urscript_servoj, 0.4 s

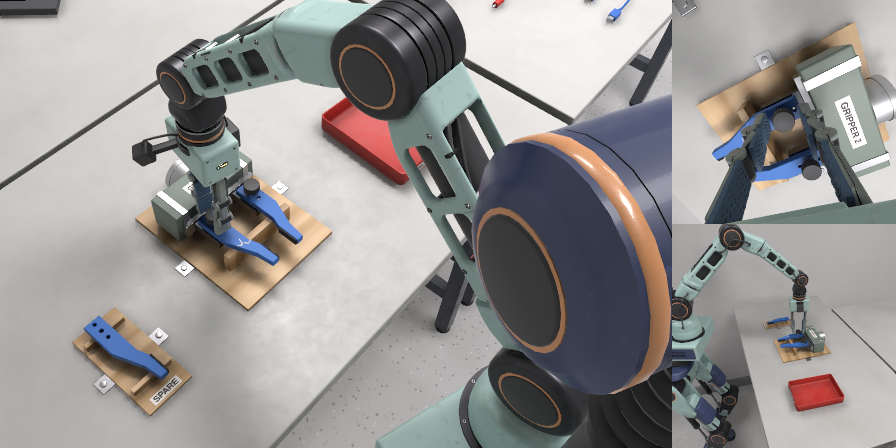R joints -15 39 2 92 -2 49 102, 547 155 938, 0 0 -100, 99 11 0, 38. Torso joints 385. Base. Camera -110 398 1845, 48 -35 -81, -53 -84 5
servoj([-0.2704, 0.6736, 0.0324, 1.6063, -0.0298, 0.8603, 1.7786])
rq_move(185)
set_torso([0.385])
set_base([0.000, 0.000, 0.0000])

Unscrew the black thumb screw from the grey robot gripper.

servoj([-0.3962, 0.6780, -0.1458, 1.6051, 0.1183, 0.8669, 2.4761])
